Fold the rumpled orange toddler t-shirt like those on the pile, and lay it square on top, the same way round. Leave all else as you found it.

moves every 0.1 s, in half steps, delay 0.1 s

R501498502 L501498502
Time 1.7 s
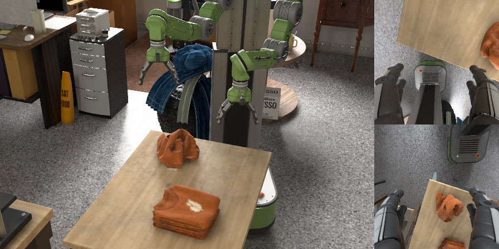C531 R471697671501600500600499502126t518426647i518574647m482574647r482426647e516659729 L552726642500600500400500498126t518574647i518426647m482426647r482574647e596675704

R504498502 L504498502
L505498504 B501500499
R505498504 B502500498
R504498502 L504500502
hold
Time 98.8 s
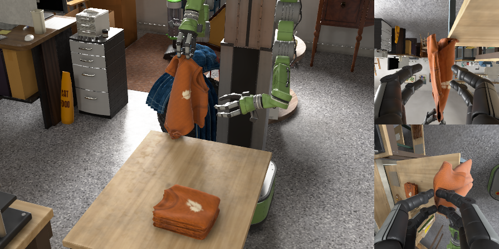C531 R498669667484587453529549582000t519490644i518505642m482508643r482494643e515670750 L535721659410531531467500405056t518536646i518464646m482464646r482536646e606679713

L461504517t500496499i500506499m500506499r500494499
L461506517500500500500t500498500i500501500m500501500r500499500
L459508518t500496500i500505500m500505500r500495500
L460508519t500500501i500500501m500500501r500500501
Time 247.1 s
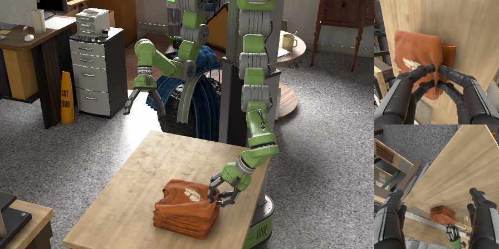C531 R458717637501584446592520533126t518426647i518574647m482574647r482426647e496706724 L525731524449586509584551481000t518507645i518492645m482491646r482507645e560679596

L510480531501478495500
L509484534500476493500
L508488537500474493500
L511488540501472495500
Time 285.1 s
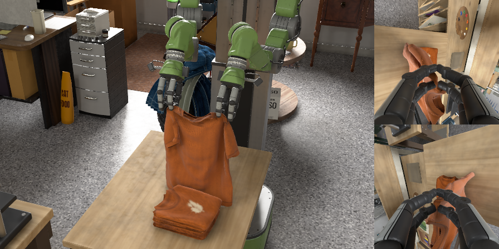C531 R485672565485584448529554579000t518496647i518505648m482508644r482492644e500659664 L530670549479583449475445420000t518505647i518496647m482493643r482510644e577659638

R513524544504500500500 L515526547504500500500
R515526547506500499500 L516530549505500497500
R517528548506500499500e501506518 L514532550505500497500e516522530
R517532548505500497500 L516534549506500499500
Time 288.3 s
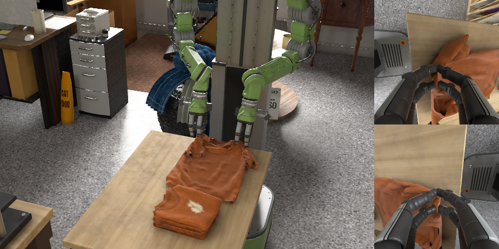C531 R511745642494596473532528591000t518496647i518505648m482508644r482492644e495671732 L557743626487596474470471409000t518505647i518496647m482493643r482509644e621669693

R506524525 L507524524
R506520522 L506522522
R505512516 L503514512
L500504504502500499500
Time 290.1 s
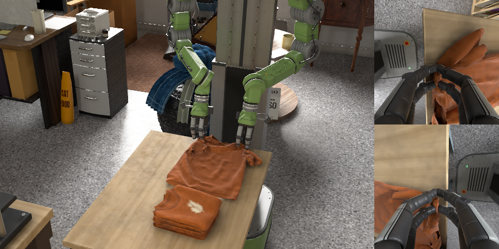C531 R514752649494596473533527590000t518496647i518505648m482508644r482492644e491670735 L559751632487596475470472409000t518505647i518496647m482493643r482509644e625668693

R503502510t500519488i500470480m500478488r500523487 L505502511t500481488i500528481m500520489r500478488
R505498511t500507495i500488492m500490497r500511496 L506498513t500494495i500510493m500508498r500490497
R504496514t500491499i500508498m500505502r500495502 L507494515t500509499i500491499m500493503r500505502
R505494516t500496500i500505499m500501502r500498502 L508494516t500505500i500494500m500496503r500501503
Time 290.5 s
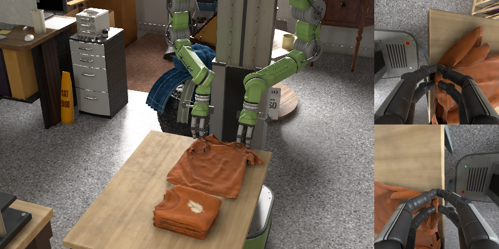C531 R514752651494596473533527591000t518494647i518505647m482508645r482492645e489670736 L560751635487596475470472409000t518506646i518495646m482492644r482510645e627668692

R508492516t500492501i500509501m500507503r500493502 L508492516t500509501i500489501m500490502r500507502
R508490516t500496501i500505501m500505502r500495501 L506490517t500505501i500494501m500494501
R508486516t500492500i500509500m500508500r500492500 L506486517t500509500i500491500m500492500r500508500
R507480515t500488500i500512500m500512500r500489500 L505482516t500512500i500488500m500489500r500511500
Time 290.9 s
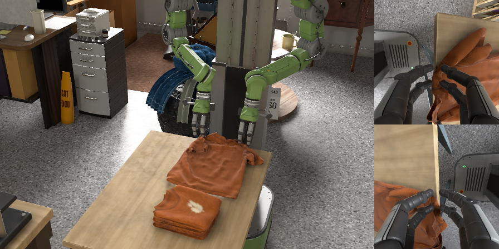C531 R516750654494596473533527591011t518486647i518513647m482514647r482486647e486668737 L561749638487596475470472409014t518515647i518485646m482483647r482516647e631666692

R503474510t500484500i500516500m500515500r500485500 L503476510t500514500i500485500m500487500r500514500
R500470504i500513500m500512500r500488500 L500470504
R497460495 L496458493m500494500
R492452484 L491450482
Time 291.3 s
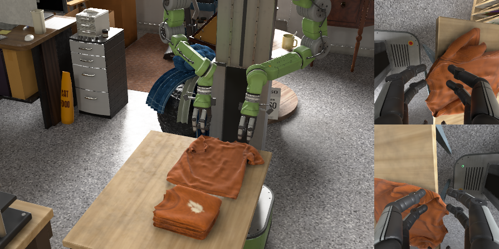C531 R516744656494596473533527590043t518470647i518529647m482529647r482471647e483667738 L562743640487596475470472409043t518530647i518471647m482471647r482530647e635664692

R489448467 L485446467
R483450457 L483446457
R479454443 L481454446
R477462439 L481464441
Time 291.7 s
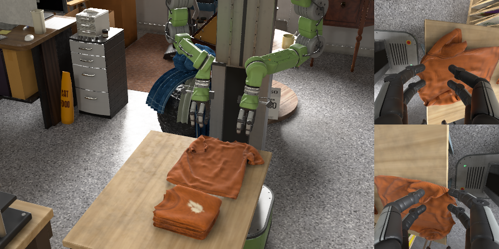C531 R513734649495596473533527591046t518469647i518531647m482531647r482469647e489667739 L559732633487596475470472409045t518531647i518469647m482469647r482531647e630664694

R485478460 L488480461
R495492484
L500500500
hold
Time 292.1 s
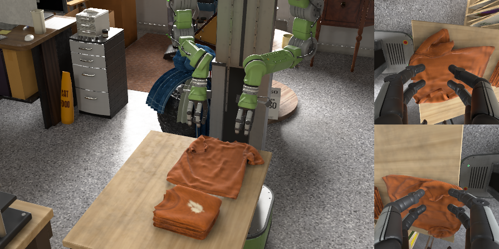C531 R511730642495596473533527591046t518469647i518531647m482531647r482469647e495669734 L557728626487596475470473409045t518531647i518469647m482469647r482531647e622667694

hold
hold
hold
R500502500
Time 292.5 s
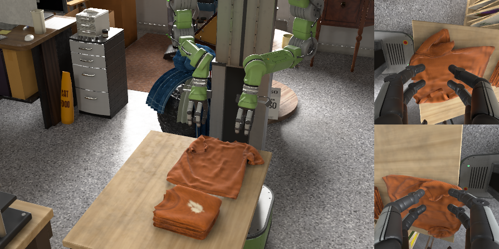C531 R511730642494596473533527591046t518469647i518531647m482531647r482469647e495669734 L557728626487596475470472409045t518531647i518469647m482469647r482531647e622667693

hold
R501500502
hold
hold
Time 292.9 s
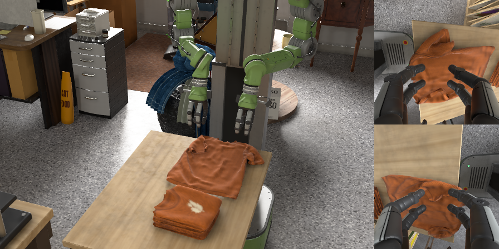C531 R511730642494596473533527591046t518469647i518531647m482531647r482469647e495669734 L557729626487596475470472409045t518531647i518469647m482469647r482531647e622667693

R500504500e500498500 L500504500e501508502
R500518500e502516499 L500518500e500520500
R500534500e502538499 L499534498e500536500
R499544498e502550499 L500546500e501548502
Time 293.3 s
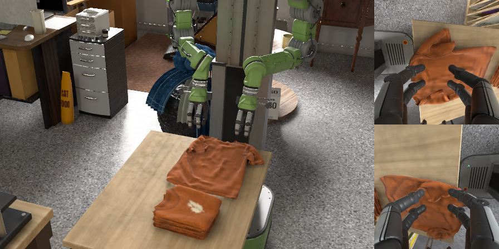C531 R511733642494596473533527591046t518469647i518531647m482531647r482469647e495670734 L557731626487596475470473409045t518531647i518469647m482469647r482531647e622668693

R499546498e502548499 L500546500e501550502
R500540500e500540500 L500538500e501542502
R501524502e500524500 L500524500e501524502
L500508500e500506500
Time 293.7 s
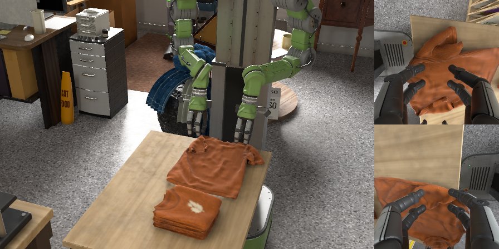C531 R511742642494596473533527591046t518469647i518531647m482531647r482469647e495680734 L557740626487596475470472409045t518531647i518469647m482469647r482531647e622678694

hold
hold
hold
hold
R498500497502504499500 L503500498501494502500
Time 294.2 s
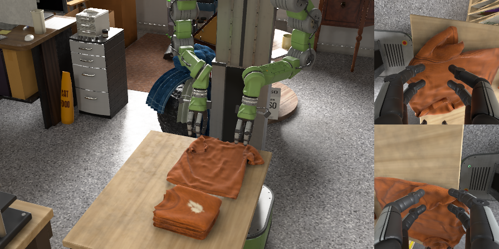C531 R511742642494596473533527591046t518469647i518531647m482531647r482469647e495681734 L557741626487596475470472409045t518531647i518469647m482469647r482531647e622679693

R499500494503508498500i500499500 L506500494501484502500r500499500
R499500491503514498500 L507500493504474502500
R500500488502518496500t500501500m500499500r500501500 L511500491505468501500
R501500486504520495500 L513500490507464503500
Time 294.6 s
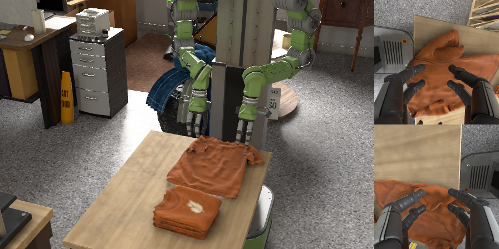C531 R511742641494597475538525589046t518469647i518531647m482531647r482469647e496681732 L558741625489596475480473406045t518531647i518469647m482469647r482531647e621679694

R499500487505520497500 L512500488507462503500t500499500i500501500m500501500r500498500
R499498487505520497500 L512502488507462503500r500499500
R500498488505520497500t500501500i500499500 L511502487505464501500
R500498488504520495500 L510502489505464501500
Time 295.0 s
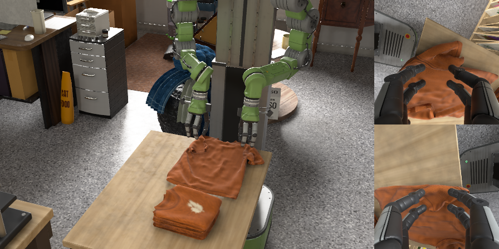C531 R511742639493598479551521583044t518470647i518530647m482530647r482470647e497683727 L561741623493597477507478403044t518530647i518470647m482469647r482530647e618679693

R500498488504520495500m500499500r500501500 L510498489504462502500m500501500
R499500491505520497500 L512498488505462504500
R500500488505520497500i500499500 L512500488507464503500t500499500i500501500m500501500r500499500
R500500488505520497500 L510500489507464503500
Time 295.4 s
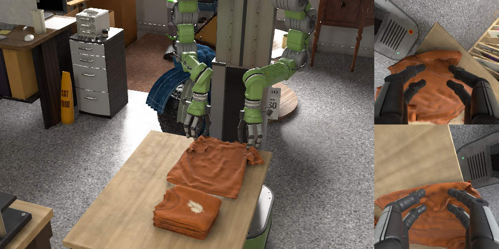C531 R511742636493598483564517575043t518471647i518530647m482529647r482471647e499684722 L563741621497598480533482407043t518530647i518470647m482470647r482530647e615680692

R499500487504520495500t500501500m500499500r500501500 L510502489505464501500
R500500488504520495500 L512502488505464501500
R500500488505520497500t500502500i500499500m500498500r500501500 L512500488507464503500m500501500
R498500489505520497500t500501500m500499500 L510500489507462503500
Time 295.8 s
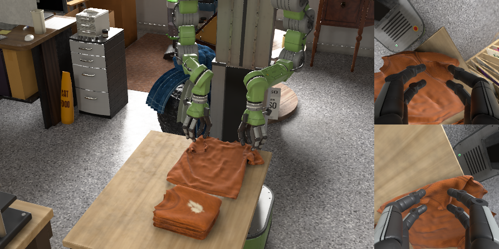C531 R511742634494599487574513566041t518471647i518529647m482529647r482471647e500685717 L565741618500599484557487419042t518529647i518471647m482471647r482529647e611680691

R497500488503520498500i500499500r500501500 L510498489505462501500t500499500i500501500m500501500r500498500
R498500489502520496500 L511500491504464502500r500499500
R499498491504520495500i500499500 L513500490505464504500
R498498489504520495500 L513500490507464503500
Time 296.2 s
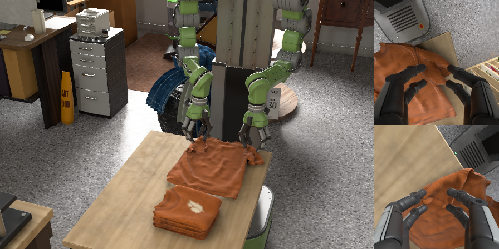C531 R511742631495599491584509554040t518472647i518528647m482528647r482472647e501686713 L568741616501599488577491437041t518528647i518471646m482471647r482528647e608680689

R499498487505520497500t500501500m500499500r500501500 L513500490507464503500m500501500
R499498487505520497500e503500482 L513502490505464501500e487508489
R500498488505520497500e503502477 L512502488505464501500t500499500i500501500m500501500r500499500
R498498489504520495500 L512500488507462503500
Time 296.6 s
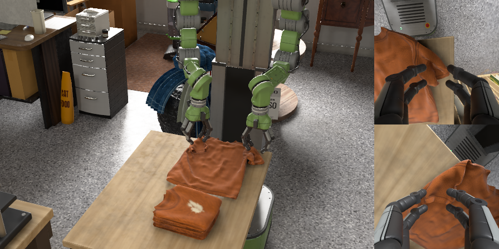C531 R510742629497600495590505543038t518473647i518527647m482527647r482473647e502686708 L570742615501600492590495456040t518528647i518472646m482472647r482528647e605681687

R499498487504520495500i500499500m500499500r500501500 L511500491507462503500
R498500489505520497500 L510500489504464502500
R498500489503518498500 L508502490504466502500
R499498491503516498500 L507500493504472502500
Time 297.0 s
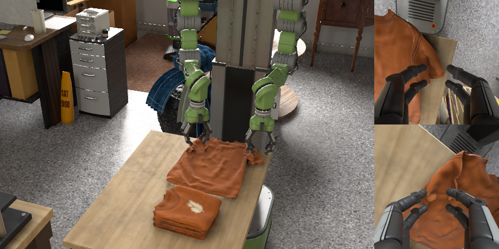C531 R510742626499600499596501528037t518473647i518527647m482526647r482474647e503686703 L573742612501600497599499485038t518527647i518472646m482472647r482527647e602681684

R500498493502512496500 L504500495504478502500
L503500498503488501500
R501500502500502500500
hold
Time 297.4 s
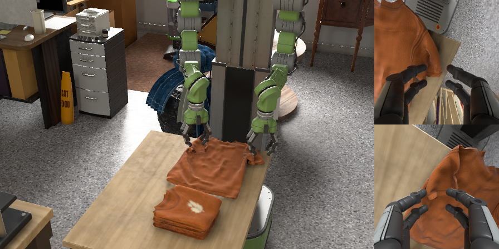C531 R510742624501600501598498519037t518473647i518527646m482526647r482474647e503686701 L574742611500600500600500501038t518527647i518473646m482472647r482527647e601681683

hold
hold
hold
L499498503
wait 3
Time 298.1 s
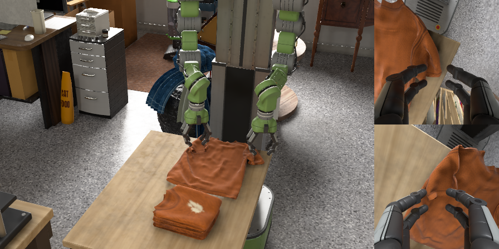C531 R510742624501600501598499519037t518473647i518527646m482526647r482474647e503686701 L574742611500600500600500501038t518527647i518473646m482472647r482527647e601681683

R498502497493500500500t500503499i500498499m500497499r500503499 L499516503
R497506490486500497500t500507498i500491498m500490497r500509497 L499534505
R494510487476500496500t500504500i500496500m500497500r500503500 L500538507
R493512485471500494500t500506499i500492498m500491498r500508498 L499532505
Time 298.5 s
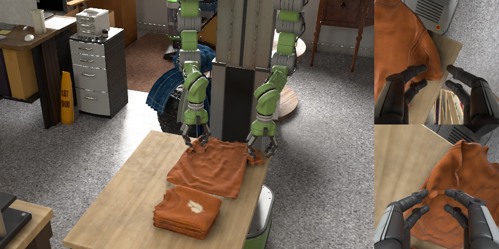C531 R510742622502600494598499519028t518478646i518522645m482521645r482479645e503687702 L574747611500600501600500501038t518527647i518473646m482472647r482527647e601682683

R494510487474500495500t500500501i500501501m500501501r500499501 L499528505
R497508490479500496500t500503499i500495499m500495499r500505499 L500524504
R500518496t500499501i500502502m500503502r500498502 L501518502
R502528499495500499500m500503501 L499512503t500497500i500503500m500503500r500497500
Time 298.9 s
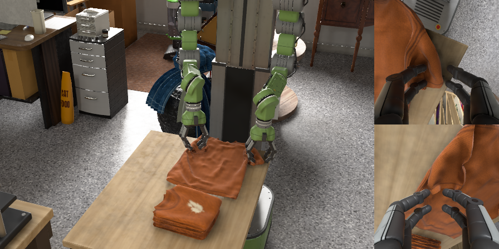C531 R509745619505597478598499519022t518481646i518518645m482518645r482482645e503688710 L573752612500600500600500501038t518527647i518473646m482473646r482527647e601683683

R501528497t500498501r500497501 Lt500497499i500504499m500504499r500495498
R498522501t500502500i500498500m500498500r500502500 L499510503t500491497i500513497m500513497r500486496
R498512501t500503499i500495499m500495499r500505499 L498508504t500496500i500504500m500503501r500496500
Rt500509497i500487496m500487496r500513496 L498506504i500502501m500501502r500498501
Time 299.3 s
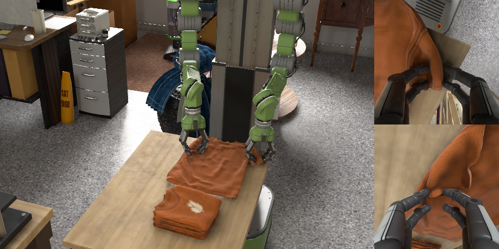C531 R509750619506597477598499519023t518481647i518520647m482519646r482481646e503689711 L572753612499600500600501501024t518521645i518480645m482480644r482518644e601683683

Rt500504500i500496500m500497500r500503500 L499506505t500499502i500501502m500500503r500500502
Rt500502501i500498501m500498501r500502501 L497508507t500497501m500500502r500497501
Rt500501502i500499502m500500502r500501502 L496508505t500496500i500502501m500501502r500496500
Rt500503501i500497501m500497501r500503501 L495508503t500495500i500502501m500502502r500495500
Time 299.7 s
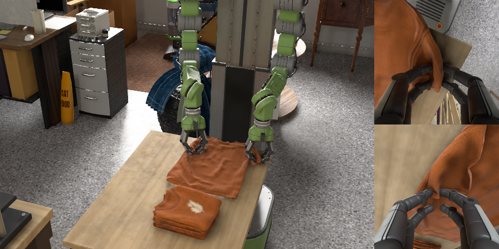C531 R509750619506597477598499519012t518486646i518513646m482513646r482487646e503689711 L572752612499600499600501501020t518520647i518483645m482483645r482518647e602683683

Rt500505500i500495500m500496500r500504500 L493508504t500495500i500503501r500495500
Rt500506500i500495500m500495500r500505500 L493506504t500495500i500502501m500502502r500495500
Rt500505500i500494500m500495500r500505500 L495506503t500495500i500502501m500501502r500495500
Rt500505500i500494500m500495500r500505500 L495506503t500495500i500502501m500502502r500495500
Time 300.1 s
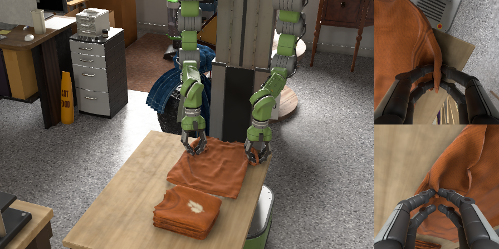C531 R509750619506597477598499519002t518491647i518509647m482509647r482492647e503689711 L570752612499600499600501501008t518513647i518489645m482490645r482512647e602683682

Rt500506499i500493499m500495500r500505500 Lt500495500i500502501m500502502r500495500
Rt500507499i500492499m500494500r500506500 Lt500495500i500503501m500502502r500494500
Rt500503498i500496498m500493499r500507499 Lt500494500i500503501m500503501r500493499
Rt500511495i500486493m500488494r500512494 Lt500493499i500504500m500504500r500492498
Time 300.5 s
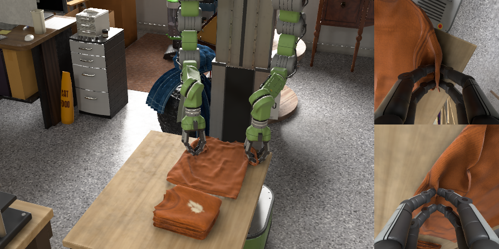C531 R509750619506597477598499519000t518492649i518508649m482507648r482494648e503689711 L569752612499600499600501501001t518509648i518491647m482493646r482510648e602683682

Rt500522489i500471484m500474484r500527484 Lt500497499i500505500m500499500r500497498
Rt500530482i500460473m500463473r500538473 Lt500489495i500511495m500510496r500485494
Rt500531481i500458471m500461472r500539472 Lt500479489i500525486m500524487r500471484
Lt500470482i500536476m500535477r500460474
Rr500538472 L500508504t500470481i500537474m500537475r500459472
R501500497m500462473
Li500537475
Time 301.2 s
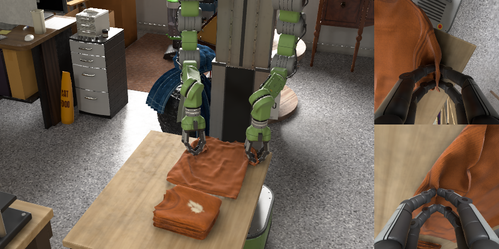C531 R509750619506597477598499519000t518493648i518507648m482505647r482496647e503689711 L569752612500600500600500501000t518508648i518492646m482493646r482508648e601683681

hold
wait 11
R503488501
R504478500
R511474495503498501500
